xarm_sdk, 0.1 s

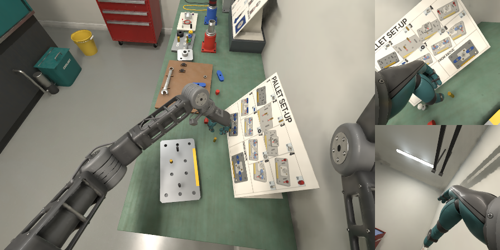R 605 -151 1692, 90 23 -37, 38 -1 92, 96, tips 15 -12 123, 21 106 124, 4 106 125, -13 107 122. L 559 -84 993, 0 0 -100, 0 100 0, 22, tips 15 -29 124, 24 -65 126, 6 -65 126, -10 -40 66. Base. Head 6 60. Camera 226 7 1598, 49 5 -87, 11 -99 0
right.set_servo_cartesian([604.7, -151.0, 1692.4, 111.8, -5.6, 102.1])
right.set_gripper_position(850)
right.move_thumb(14.9, -12.0, 123.1)
right.move_index(21.1, 105.7, 124.2)
right.move_middle(4.0, 106.4, 125.3)
right.move_ring(-12.5, 106.7, 121.6)
left.set_servo_cartesian([558.6, -83.6, 993.2, 179.8, 0.1, 179.8])
left.set_gripper_position(192)
left.move_thumb(15.0, -28.5, 124.4)
left.move_index(23.5, -65.5, 125.7)
left.move_middle(6.4, -65.0, 125.6)
left.move_ring(-10.2, -40.2, 66.0)
base.move(0.0, 0.0, 0.0)
head.move(6.3, 60.2)

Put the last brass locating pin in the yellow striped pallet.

right.set_servo_cartesian([604.5, -151.0, 1692.2, 111.8, -5.6, 102.1])
right.move_index(21.1, 105.6, 124.3)
right.move_ring(-12.6, 106.7, 121.6)
left.set_servo_cartesian([552.3, -84.1, 964.1, 179.9, 0.1, 179.8])
left.set_gripper_position(208)
left.move_thumb(15.1, -27.5, 124.4)
left.move_index(23.5, -66.5, 125.8)
left.move_middle(6.3, -66.0, 125.6)
left.move_ring(-10.2, -40.2, 65.5)
base.move(-0.2, 0.0, 0.0)
